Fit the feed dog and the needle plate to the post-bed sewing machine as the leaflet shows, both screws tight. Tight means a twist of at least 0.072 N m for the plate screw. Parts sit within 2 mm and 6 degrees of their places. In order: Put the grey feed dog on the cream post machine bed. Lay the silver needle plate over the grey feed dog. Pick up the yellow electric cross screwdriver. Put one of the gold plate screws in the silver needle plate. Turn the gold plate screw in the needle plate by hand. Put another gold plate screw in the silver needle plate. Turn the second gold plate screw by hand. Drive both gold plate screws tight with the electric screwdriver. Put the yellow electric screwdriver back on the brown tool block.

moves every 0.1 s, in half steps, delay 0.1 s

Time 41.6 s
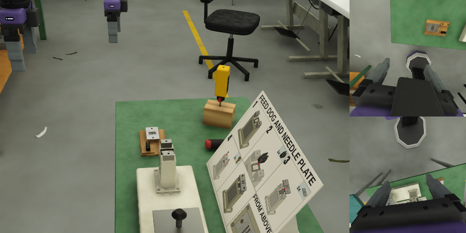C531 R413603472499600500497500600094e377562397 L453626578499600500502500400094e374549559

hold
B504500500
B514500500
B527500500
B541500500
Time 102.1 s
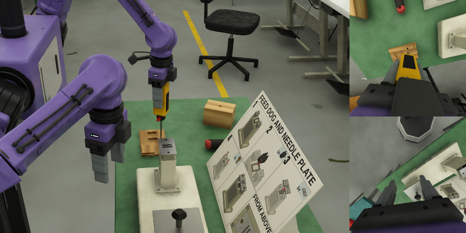C531 R468641418499600501534500594062e411617364 L493663529499600500467500405047e434551547

L500502500
L500502500
hold
L500502502
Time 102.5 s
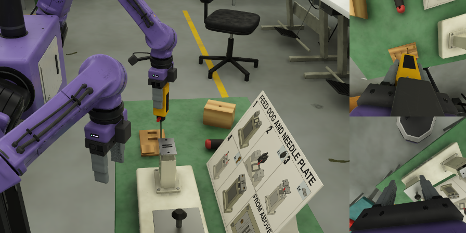C531 R467641418499600501534500594062e411617364 L493663529499600500467500405047e434551547

hold
hold
L500498500500500500500
hold
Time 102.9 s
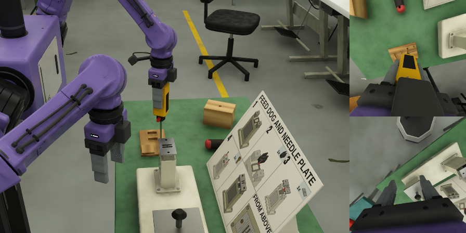C531 R467641418499600501534500594062e411617364 L493663529499600500467499405047e434551547

hold
hold
hold
hold
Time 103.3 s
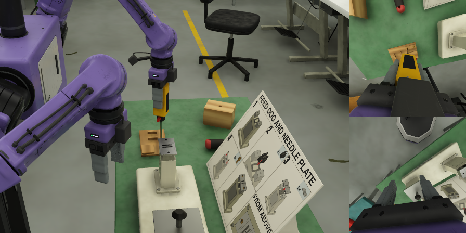C531 R467641418499600501534500594062e411617364 L493663529499600500467499405047e434551547

L500500500
hold
L500502500
hold
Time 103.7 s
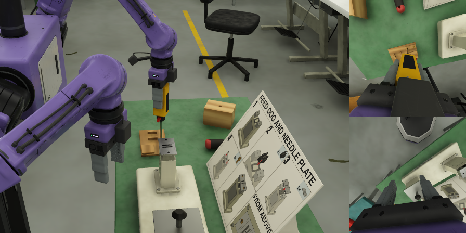C531 R467641418499600501534500594062e411617364 L493663529499600500467499405047e434551547

hold
hold
hold
hold
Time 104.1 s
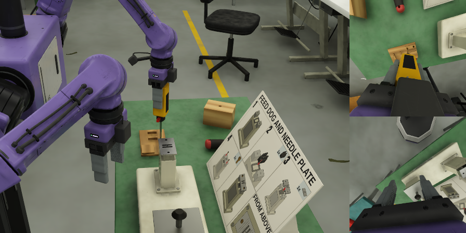C531 R467641418499600501534500594062e411617364 L493663529499600499467499405047e434551547

hold
hold
hold
hold
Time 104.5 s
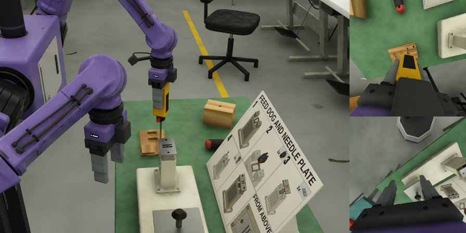C531 R467641418499600501534500594062e411617364 L493663529499600499467499405047e434551547

hold
hold
hold
hold
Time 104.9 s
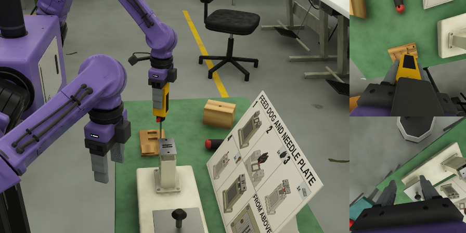C531 R467641418499600501534500594062e411617364 L493663529499600499467499405047e434551547

hold
hold
L502502502
hold
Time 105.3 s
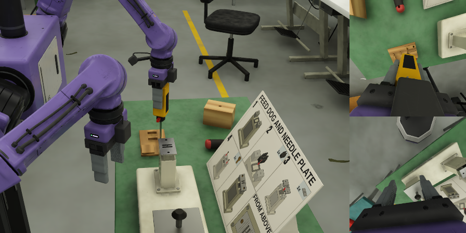C531 R467641418499600501534500594062e411617364 L493663529499600499467499405047e434551547

hold
hold
hold
L500498500500500500500
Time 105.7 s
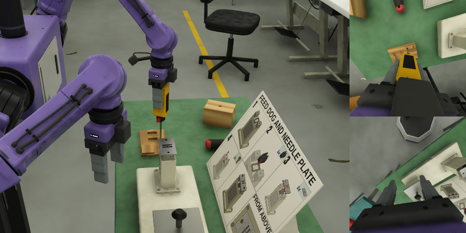C531 R467641418499600501534500594062e411617364 L493663529498600499467499405047e435551547

hold
hold
hold
hold
L500500500
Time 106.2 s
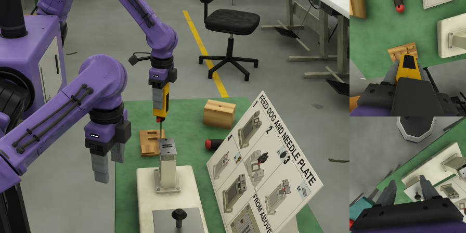C531 R467641418499600501534500594062e411617364 L493663529498600499467498405047e435551547

hold
L500504500
hold
hold
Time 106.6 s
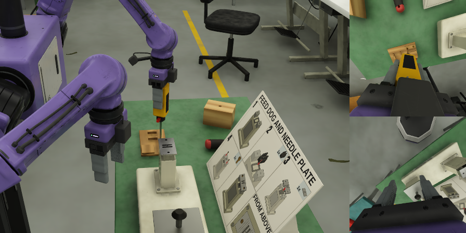C531 R467641418499600501534500594062e411617364 L493664529498600499467498405047e435551547

hold
hold
L500504502
hold
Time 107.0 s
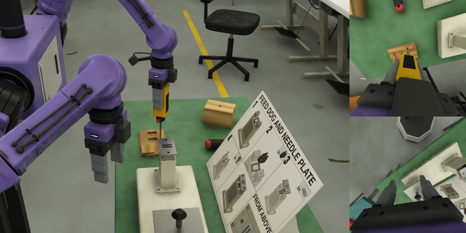C531 R467641418499600501534500594062e411617364 L493664529498600499467498405047e435551547

L500504502
hold
hold
hold
